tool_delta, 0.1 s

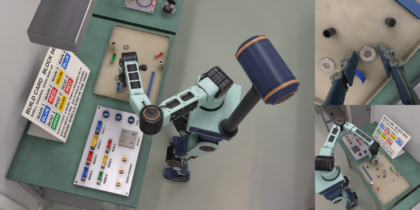R 5 1615 841, 0 100 0, 60 0 -80, 45. Base. Camera 1641, 9 90 42, 100 -10 0

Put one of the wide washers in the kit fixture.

R500500504500500500490 B500500500
